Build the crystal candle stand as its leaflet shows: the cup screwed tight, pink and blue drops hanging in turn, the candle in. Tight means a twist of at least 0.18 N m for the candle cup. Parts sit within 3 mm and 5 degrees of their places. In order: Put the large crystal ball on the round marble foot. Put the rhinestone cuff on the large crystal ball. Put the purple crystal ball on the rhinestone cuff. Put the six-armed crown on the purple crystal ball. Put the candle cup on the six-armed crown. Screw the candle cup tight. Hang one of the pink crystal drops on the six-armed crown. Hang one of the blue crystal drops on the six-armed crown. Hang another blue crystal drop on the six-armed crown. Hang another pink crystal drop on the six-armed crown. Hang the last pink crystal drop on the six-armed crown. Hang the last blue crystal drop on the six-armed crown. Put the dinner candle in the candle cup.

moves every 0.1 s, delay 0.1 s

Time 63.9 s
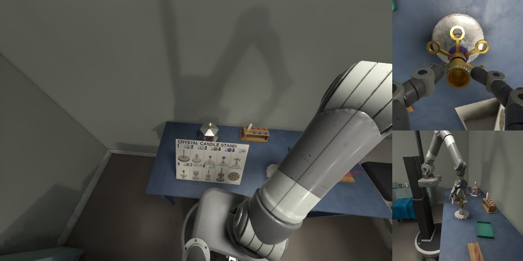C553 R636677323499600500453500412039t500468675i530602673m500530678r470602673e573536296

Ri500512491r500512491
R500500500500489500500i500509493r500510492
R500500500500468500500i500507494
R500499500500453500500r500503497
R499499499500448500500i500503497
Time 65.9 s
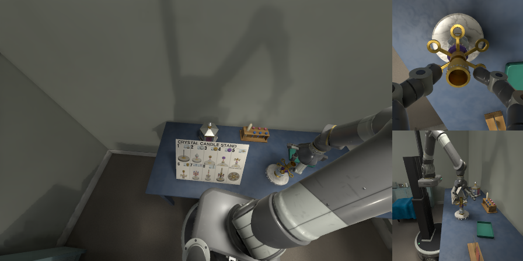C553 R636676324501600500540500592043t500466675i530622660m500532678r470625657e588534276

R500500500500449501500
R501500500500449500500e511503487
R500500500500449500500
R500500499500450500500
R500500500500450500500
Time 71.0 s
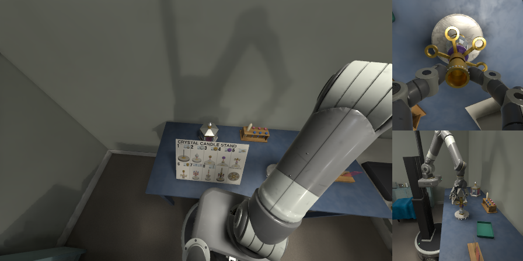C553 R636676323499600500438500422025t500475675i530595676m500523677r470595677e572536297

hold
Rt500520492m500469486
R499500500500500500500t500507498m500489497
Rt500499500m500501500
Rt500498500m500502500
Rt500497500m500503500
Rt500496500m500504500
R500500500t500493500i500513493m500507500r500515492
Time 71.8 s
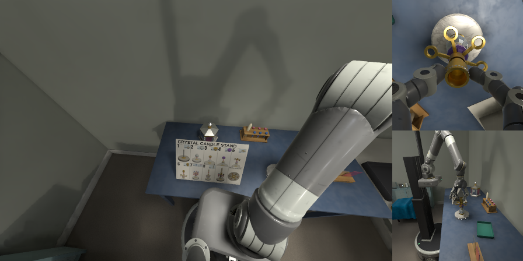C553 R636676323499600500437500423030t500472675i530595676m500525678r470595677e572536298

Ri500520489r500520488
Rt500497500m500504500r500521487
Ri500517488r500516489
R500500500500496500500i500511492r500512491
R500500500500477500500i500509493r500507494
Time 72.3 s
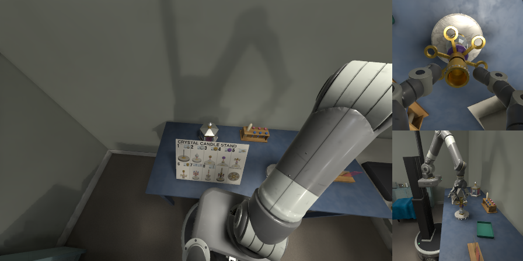C553 R636676323499600500437500422043t500466676i530615665m500532678r470617664e572536298

R500500500500457500500i500505496
R500500499500448500500r500502498
R500499500500447500500i500502499r500504496
R500499500500447500500e511496484
R500499500501447500500
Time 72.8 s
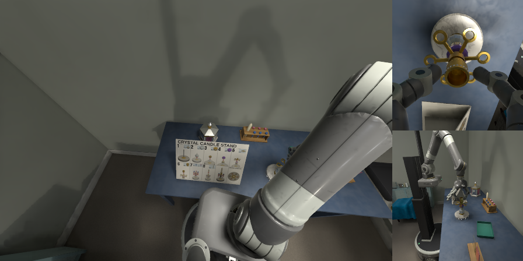C553 R636676323500600499508499400043t500466676i530624657m500532678r470621660e576535292

R500499500501448500500r500505496
R499499500500447500500
R499500500499447500500i500502498r500503497
R500500500500448501500
R500500500500448501500
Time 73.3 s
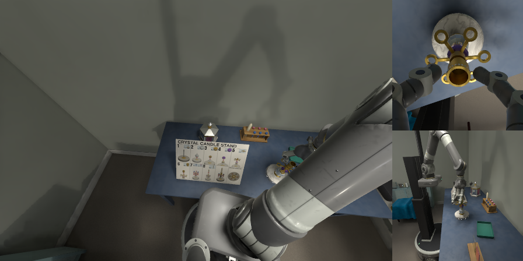C553 R636676323501600499590499456043t500466676i530623659m500532678r470625657e581534285

R500500500500447500500i500503497
R500500500500447500500
R500500499500447500500
R500500499500448500500e511501487
R500500500500448500500
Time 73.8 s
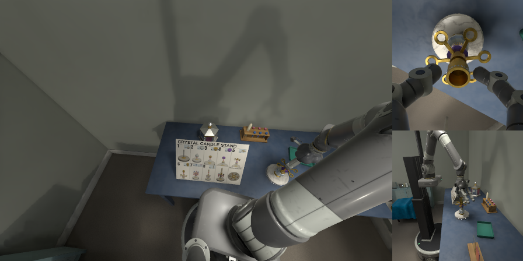C553 R636676324501600500584500555043t500466676i530623659m500532678r470625657e585534279

R500500500500447501500
R500500500500447501500
R500500500500448500500
R500500500500447500500
R500500500500447500500
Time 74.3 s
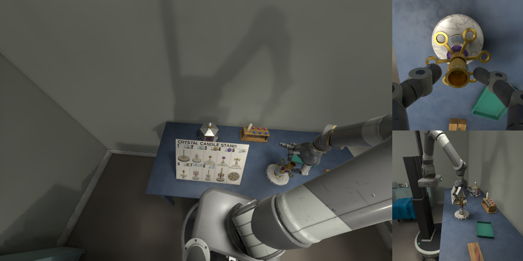C553 R636676324500600500497500600043t500466676i530622659m500532678r470625657e591535273

R500500499500447500500
R500500499500447500500
R500500500500448500500
R500500501500448500500e512505486
R500500501500451500500
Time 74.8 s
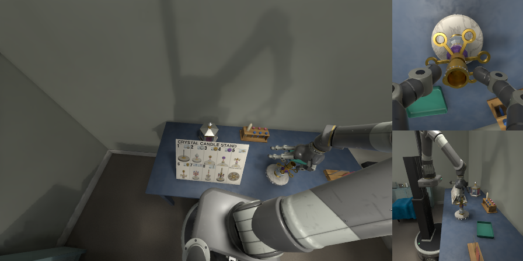C553 R636676323500600500412500548043t500466676i530622659m500532678r470625657e596536267

R501500500500470500500
hold
hold
hold
Rt500504500i500502498m500496500
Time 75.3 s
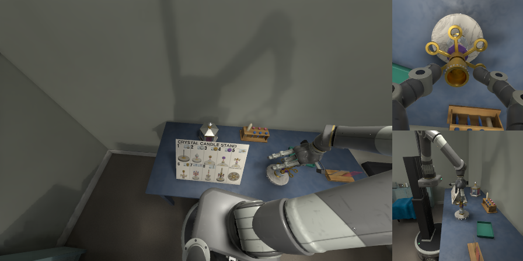C553 R636676323500600500400500503043t500466676i530622659m500532678r470625657e599538263

R499500500500500500500m500495500
Rt500504500
R500500500t500504500m500495500
Rt500504500m500495500
Rt500504500
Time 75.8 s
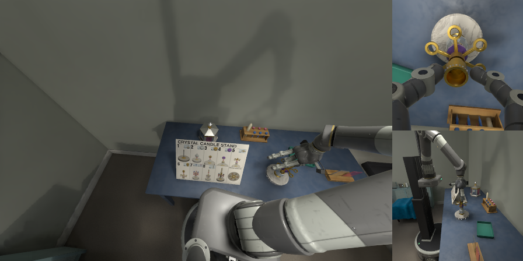C553 R636676323500600500400500503034t500470675i530621660m500527678r470625657e599538263

Rt500499500m500495500
Rt500504499m500493498r500499501
Rt500514495i500499500m500478491r500494505
Rt500525491i500496503m500465483r500493506
R500500500500504500500t500527489i500493506m500462480r500493506
R500499500500523500500t500527489i500494504m500462480r500492506
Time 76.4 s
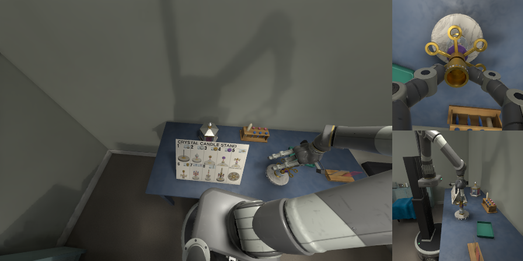C553 R636676323500600500400500504025t500473675i530616665m500522677r470620661e599538263

R500499500500543500500i500496503r500492506
R500499500500551500500i500496503m500461480r500492506
R500499500500553500500i500494504r500492505
R500499500500553500500i500497502r500492505
R499500500500553500500r500492505
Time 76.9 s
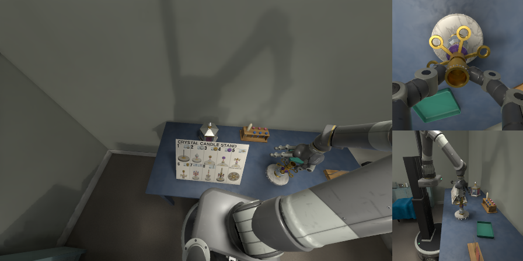C553 R636677324500600500437500578025t500474675i530608670m500522677r470608669e595536269

R499500500500553500500i500499501r500492505
R499500499500553500500
R499500499500553500500
R499500499500553500500i500501499
R498499499499553500500
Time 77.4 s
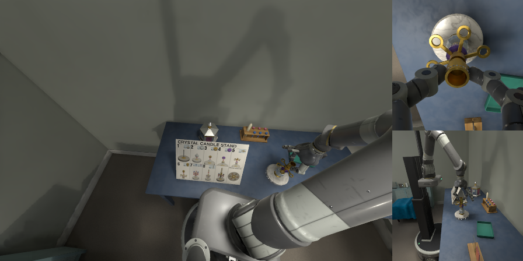C553 R636677324500600500535499594025t500474675i530606671m500522677r470600675e589534275

R498499500499553500500e493499508
R498499500500553500500i500497501
R498499499500552500500
R498499500500552500500i500495503
R498499500500553500500i500494503
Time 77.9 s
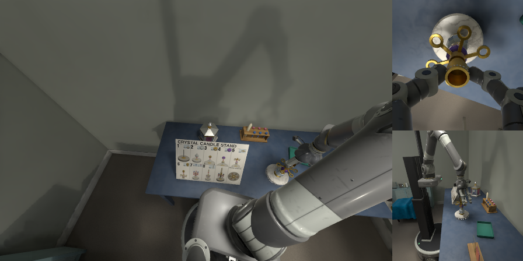C553 R636677324500600499598500518025t500474675i530604672m500522677r470599675e585534280

R498499500500553500500
R499499500500553501500
R499499500500553500500i500496502
R499499500500553500500
R499499500500553500500
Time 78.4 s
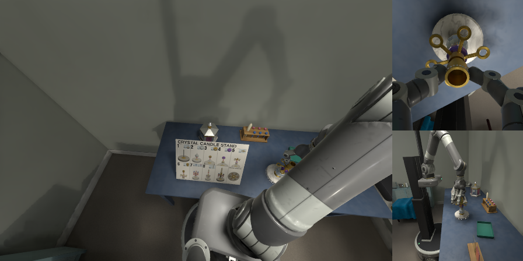C553 R637677323500600500566500425025t500474675i530598675m500522677r470599675e580534287

R499500501500553500500
R499499501500553500500
R499499501500552500500e492502511
R499499501500552500500
R500499501500549500500
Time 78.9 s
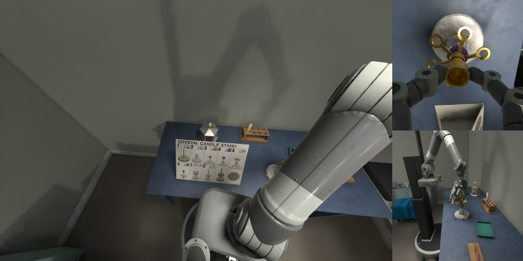C553 R636677323499600500469500405025t500474675i530596676m500522677r470599675e575536294

R500499501500530500500
R500499501500510500500
hold
hold
Rt500519493i500499500m500469487
Rt500507498m500489497
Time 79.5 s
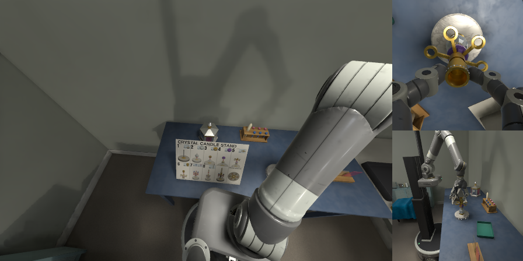C553 R636677323499600500436500423026t500474675i530595676m500523678r470599675e572537298

Rt500499500i500501500m500501500
Rt500498500i500501500m500502500
Rt500497500m500502500
Rt500496500m500503500
Rt500493500i500513492m500506499r500512492
Rt500495500i500520487r500515491
Ri500520487m500504500r500516490
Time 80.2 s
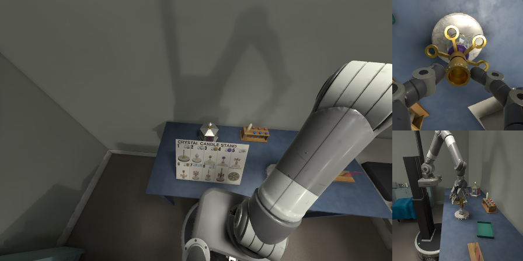C553 R636677323499600500437500423035t500469675i530598675m500528678r470601674e572537298

Ri500517488r500514489
R500500499500496500500r500508493
R499500499500477500500i500507495
R499500500500457500500r500503497
R500500500500448500500i500502498r500504496
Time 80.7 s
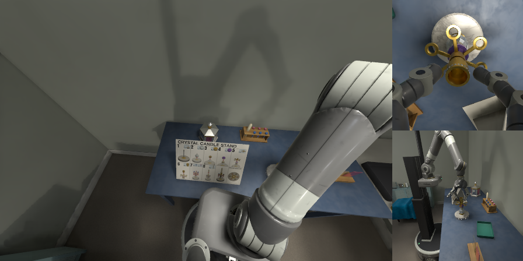C553 R636677323499600500450500414043t500466675i530623659m500532678r470616664e573536296

R500500500500447500500r500505496
R500500499500447500500i500502498
R500500499500447500500i500504496e512497484
R500500500501447500500i500504496r500505496
R500499500501448501500r500505496
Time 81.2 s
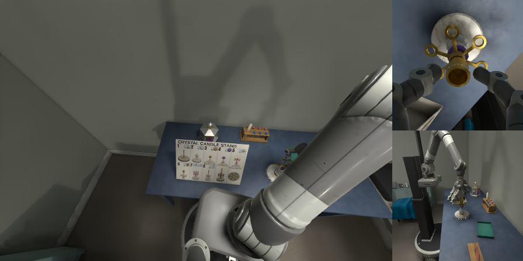C553 R636677323500600499548499412043t500466675i530622659m500532678r470619662e578534289

R500500500500448501500i500504496r500504496
R501500500500447500500
R501500500500447500500r500503497
R500500500500447500500r500505496
R499500499500447500500
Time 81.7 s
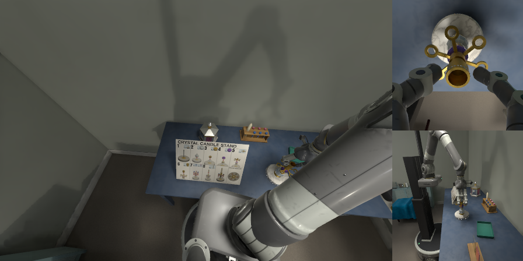C553 R636677324500600500600500496043t500466675i530622660m500532678r470621660e583534283

R499501499500447500500r500503497
R500500499500447500500
R501500500500447500500
R500500500500448500500
R500500500500448500500e511502487
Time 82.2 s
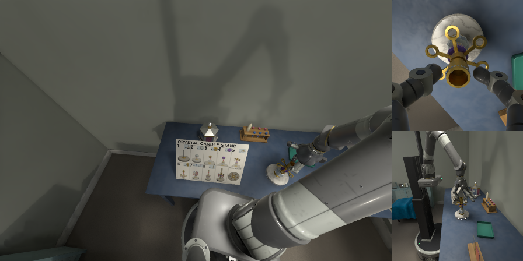C553 R636677324501600500554500584043t500466675i530622660m500532678r470625657e588534277

R500499500500447500500
R500499500500447500500
R500501501500448500500
R500501501500448500500
R500500500500447500500
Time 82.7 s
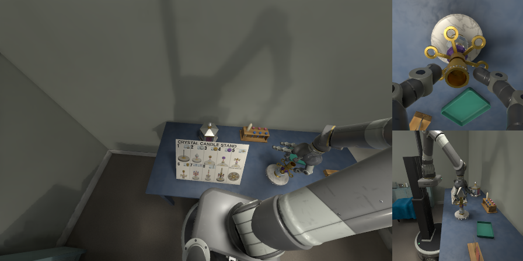C553 R636677324501600501456500590043t500466675i530622660m500532678r470625657e593535270

R500499499500447500500
R500499499499447500500
R501500500500451500500
R501500500500471500500
R500500500500491500500
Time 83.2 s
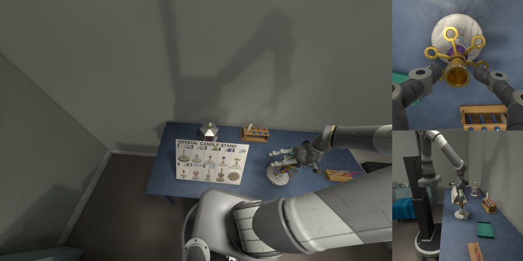C553 R636677323500600501401500510043t500466675i530622660m500532678r470625657e598537264

hold
hold
Rt500503500i500503497m500496500
Rt500504500m500495500
hold
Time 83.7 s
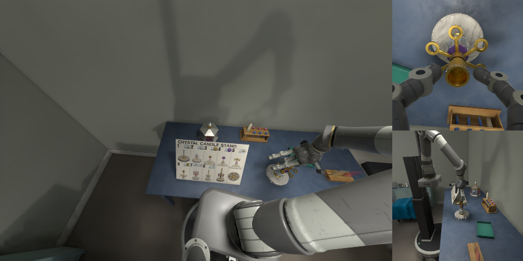C553 R636677323500600501400500502042t500466675i530622660m500532678r470625657e599538264

Rt500504500m500495500
Rt500504500m500495500
hold
Rt500504500m500495500
Ri500503497m500493498r500499501
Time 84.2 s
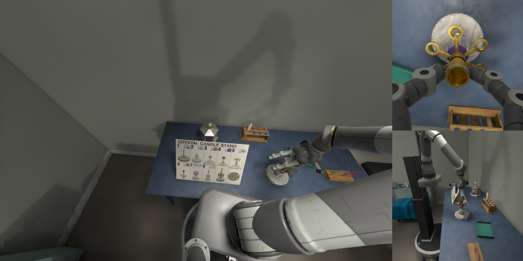C553 R636677323500600501400500503029t500472675i530621660m500525678r470625657e599538264

Rt500513496i500500499m500478492r500494505
Rt500522491i500497503m500465483r500493506
R500500500500503500500t500526489i500494505m500461480r500493506
R500500500500523500500t500527489i500494505m500460480r500492506e497499502
R500499499500544500500t500526489i500493505r500492506
R499499499500551500500i500494504r500492506
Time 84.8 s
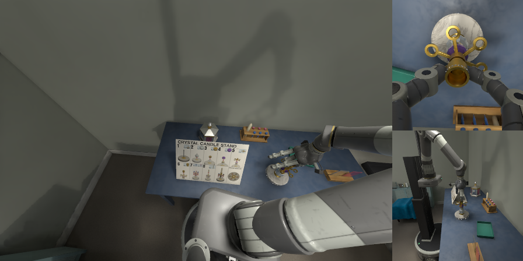C553 R636677323500600501402500518025t500474675i530615665m500522677r470617663e598538264

R499500499500553500500i500496503r500492505
R499499499500553500500i500495503r500492505
R499499499499553500500r500492505
R499499499499553500500i500498501r500492505
R499499499500554500500i500497501
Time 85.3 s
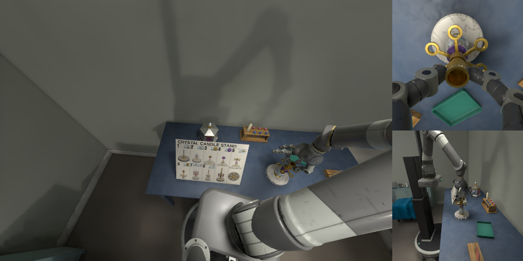C553 R636677324500600500463500593025t500474675i530606671m500522677r470605671e593535271

R499499499500554500500i500496502r500496502
R498499499500553500500
R498499499500553500500i500495503
R498499500500553500500i500495502r500499500
R498499500499553500500e493499509
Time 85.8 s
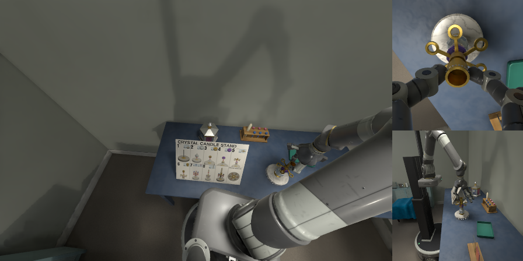C553 R636677324500600500561500579025t500475675i530602673m500523678r470599675e587534277

R498499500500553500500r500498501
R499499500500553500500i500497501r500497501
R499499500500553501500
R498499500500553500500
R498499500500553500500
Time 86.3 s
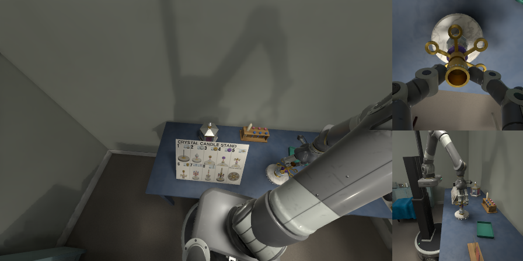C553 R637677323500600500599500488025t500474675i530596676m500523678r470595676e583534283

R499499500500553500500
R499499500500553500500
R499499500500553500500
R499499500500553500500
R499499500500553500500e492502510
